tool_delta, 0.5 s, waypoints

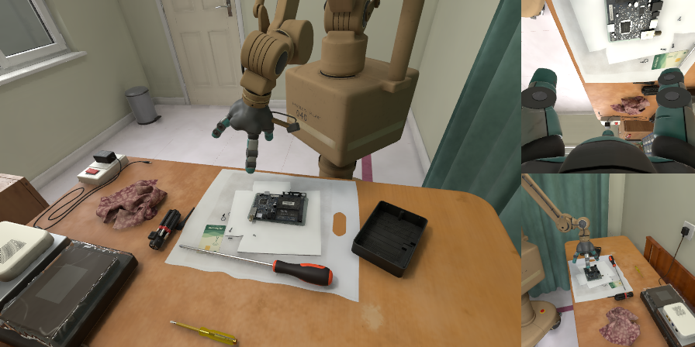R -69 335 540, -30 95 11, -73 -16 -66, 133, tips 0 -80 119, 70 40 120, -70 40 119. Camera 508, -6 62 78, 100 10 0

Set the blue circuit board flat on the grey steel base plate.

R442480483512522500500i500500500m500500500
